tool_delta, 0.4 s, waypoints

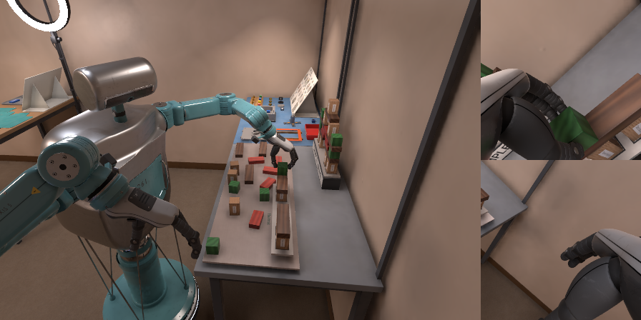R -152 397 358, 0 100 0, 100 0 -8, 96, tips 15 -12 123, 21 106 124, 4 106 125. L 154 580 932, 0 100 -1, -99 0 12, 39, tips 15 -20 124, 21 -74 125, 4 -74 125. Base. Camera 729, -1 51 86, 100 3 0

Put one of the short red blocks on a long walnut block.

R500500500 L494503471500500504514t500508500i500493500m500493500 B500500500
